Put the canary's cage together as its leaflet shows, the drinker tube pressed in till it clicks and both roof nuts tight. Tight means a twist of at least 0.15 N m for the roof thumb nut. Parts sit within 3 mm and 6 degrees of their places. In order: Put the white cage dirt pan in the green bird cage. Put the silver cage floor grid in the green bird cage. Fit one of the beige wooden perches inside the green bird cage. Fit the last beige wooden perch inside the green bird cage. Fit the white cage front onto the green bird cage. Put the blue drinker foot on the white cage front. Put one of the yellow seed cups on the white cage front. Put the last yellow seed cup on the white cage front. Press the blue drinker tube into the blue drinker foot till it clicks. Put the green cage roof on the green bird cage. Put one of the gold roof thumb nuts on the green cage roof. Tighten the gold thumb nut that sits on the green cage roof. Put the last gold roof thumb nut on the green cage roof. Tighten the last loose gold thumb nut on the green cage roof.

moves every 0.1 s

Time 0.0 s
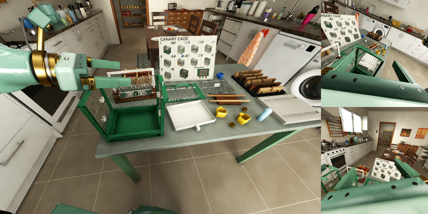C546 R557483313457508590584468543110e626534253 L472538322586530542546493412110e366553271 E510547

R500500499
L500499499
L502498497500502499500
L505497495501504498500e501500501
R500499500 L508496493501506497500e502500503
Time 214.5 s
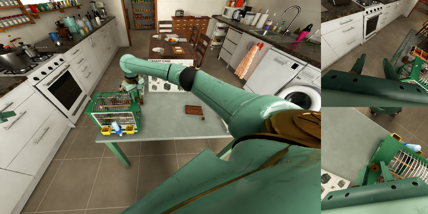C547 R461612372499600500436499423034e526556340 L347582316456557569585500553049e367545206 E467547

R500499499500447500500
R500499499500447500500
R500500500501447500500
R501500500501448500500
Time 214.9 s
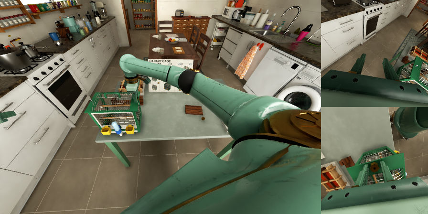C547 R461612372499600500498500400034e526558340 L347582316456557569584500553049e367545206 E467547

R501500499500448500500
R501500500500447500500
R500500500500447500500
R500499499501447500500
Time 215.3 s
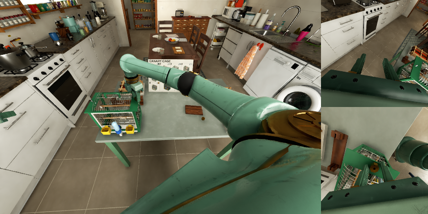C547 R461612372500600499574500433034e525560339 L347582316456557569584500553049e367545206 E467547

R500500499501448500500
R500500500500448500500
R500500500500447500500
R500499499500447500500
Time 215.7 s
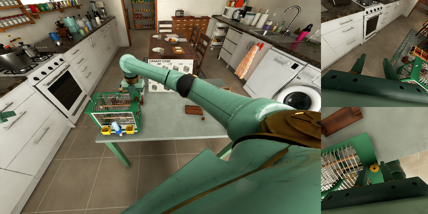C547 R461612372500600499600500502034e524562338 L347582316456557569584500553049e367545206 E467547

R501499499500449500500
R501500500500458500500
R500500500500469501500
R500500500500483501500
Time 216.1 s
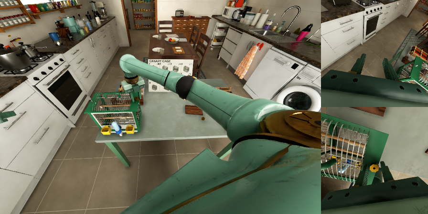C547 R461612372500600499584501554034e524563337 L347582316456557569584500553049e367545206 E467547

hold
hold
R500499499501500500481
hold
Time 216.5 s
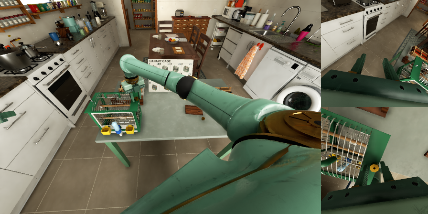C547 R461612372499600500583500556034e524564337 L347582316456557569585500553049e367545206 E467547

hold
hold
hold
hold
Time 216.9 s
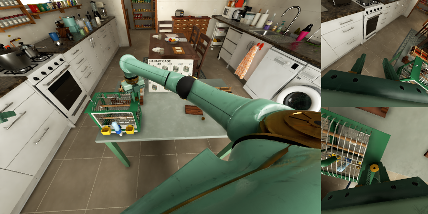C547 R461612372500600500583500556023e524564337 L347582316456557569584500553049e367545206 E467547

R500499500500503500500
R501499500500518500500
R501499500500536500500
R501499500499549500490e502493503
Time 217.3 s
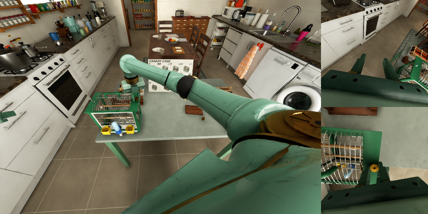C547 R461612372500600500594500533023e525563338 L347582316456557569584500553049e367545206 E467547

R501499500499555500500
R501499500500557500500
R501499500500557500500
R501499500500558500500
